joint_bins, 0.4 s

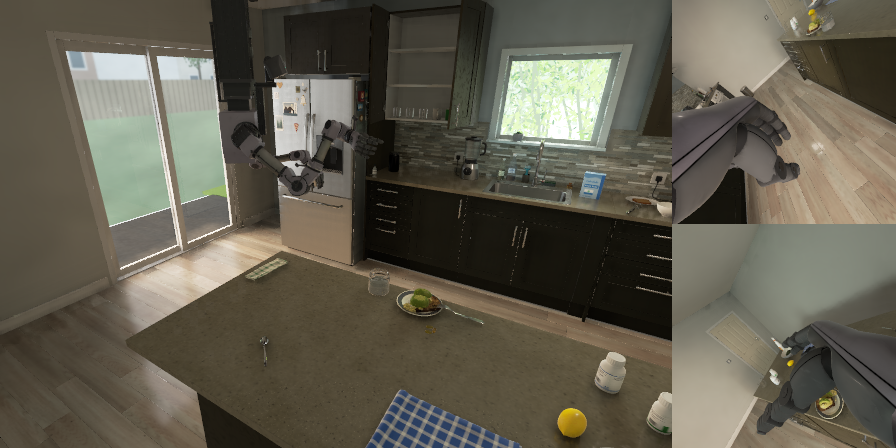R joints 44 20 110 137 93 -71, 627 -465 595, 88 -43 -21, -44 -90 0, 96, tips 15 -12 123, 26 106 124, 5 106 125, -16 106 122, -40 102 103. L joints -14 43 127 58 -65 -22, 399 303 195, 6 -6 -100, -70 70 -9, 35, tips 15 -21 125, 23 -72 125, 5 -72 125, -11 -40 66, -27 -38 60. Torso joints 682. Base. Camera 289 -1997 852, 10 92 -37, 99 -10 0

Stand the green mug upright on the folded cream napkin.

128 128 128 128 128 128 255 128 128 128 128 128 128 128 128 128 128 128 128 128 128 128 128 128 128 128 128 128 94 128 128 128 128 128 128 128 128 128 128 128 128 128 128 128 128 201 175 165
